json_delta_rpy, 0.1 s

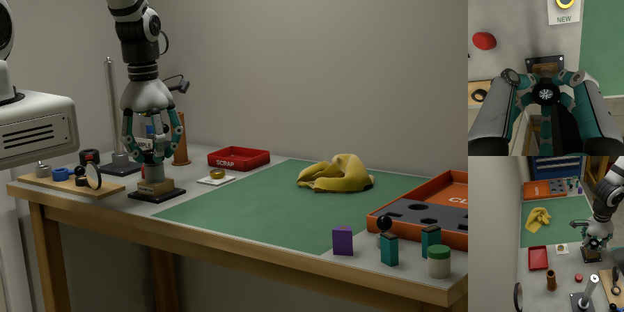R 488 209 91, 0 0 -100, -78 -62 0, 43, tips 0 -30 147, 28 -9 147, 17 24 147, -17 24 147, -28 -9 147. Base. Camera -351 -1066 469, 61 75 -25, 76 -65 -8

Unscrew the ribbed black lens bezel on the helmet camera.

{"arm": {"position": {"x": -0.6, "y": -0.7, "z": 0.4}, "grip": 0.16, "thumb": {"thumb_x": 0.0, "thumb_y": 0.9, "thumb_z": -0.3}, "index": {"index_x": -0.9, "index_y": 0.1, "index_z": -0.2}, "middle": {"middle_x": -0.8, "middle_y": -1.1, "middle_z": -0.9}, "ring": {"ring_x": 0.7, "ring_y": -1.2, "ring_z": -0.8}, "little": {"little_x": 1.0, "little_y": -0.1, "little_z": 0.0}}}
